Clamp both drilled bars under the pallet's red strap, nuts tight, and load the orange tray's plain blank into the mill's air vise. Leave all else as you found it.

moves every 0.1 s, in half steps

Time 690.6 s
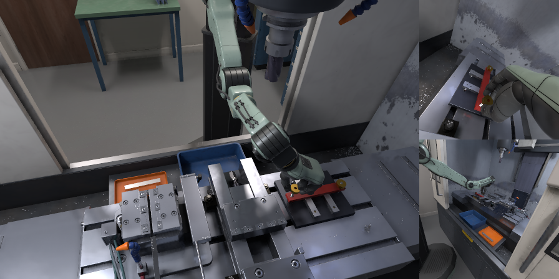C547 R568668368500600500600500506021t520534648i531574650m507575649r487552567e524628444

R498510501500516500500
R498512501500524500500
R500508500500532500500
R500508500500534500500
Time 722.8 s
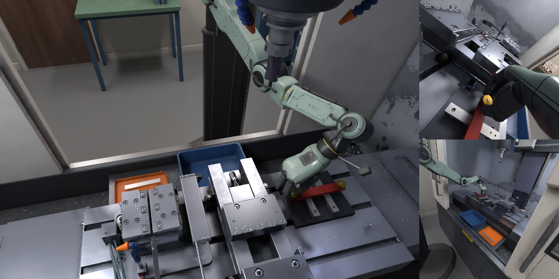C547 R568674368500600500403500476022t516534648i532575649m506575650r487552568e555626454

hold
Rt501500500i500501500m500501500
Rt501498500i500503500m500502500
Rt502494500i499507500m500508499r500499503
Rt503492500i499510500m501511499r500498507
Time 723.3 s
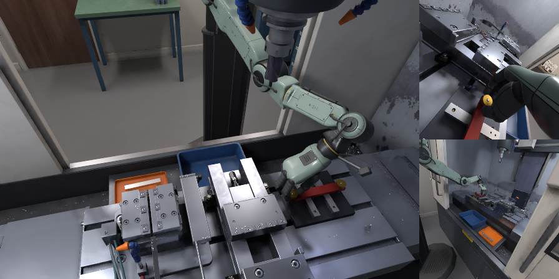C547 R568674368500600500403500477029t517531648i532579650m507579650r487551569e555626454

Rt502496500i499506500m501507499r500497508
Ri500502500m501502500r500498507
Rr500499505
R500500500500498500500
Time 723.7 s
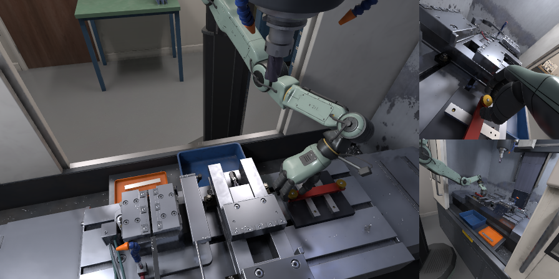C547 R568674368500600500403500477039t519527648i531585650m508586649r487548577e555626454

R500500500500484500500
R500500500500470500500
R498500501500464500500
R500500500500462500500
